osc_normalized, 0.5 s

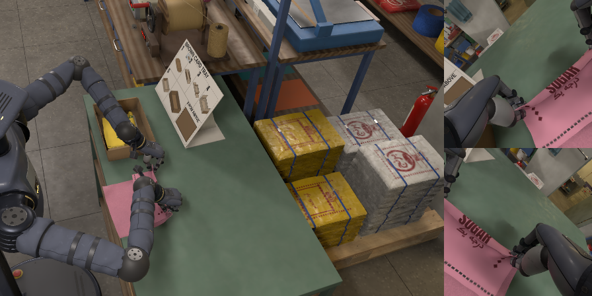R 549 -69 890, -2 2 -100, 99 16 -2, 0, tips 14 34 124, 22 47 124, 3 47 125, -10 43 56, -22 42 51. L 546 133 890, -3 -2 -100, -99 13 3, 0, tips 14 -34 125, 24 -48 125, 5 -47 125, -10 -43 56, -22 -42 51. Base. Camera 245 -1033 2270, 31 62 -72, 93 -34 11

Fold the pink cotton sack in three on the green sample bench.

[0.484, 0.006, -0.112, 0.004, -0.232, 0.005, 1.00, 0.000, 0.000, 0.000, 0.000, 0.000, 0.000, 0.000, 0.000, 0.000, 0.000, 0.000, 0.000, 0.000, 0.000, 0.000, 0.488, 0.009, -0.118, 0.001, -0.237, 0.002, 1.00, 0.000, 0.000, 0.000, 0.000, 0.000, 0.000, 0.000, 0.000, 0.000, 0.000, 0.000, 0.000, 0.000, 0.000, 0.000, 0.000, 0.000, 0.000]
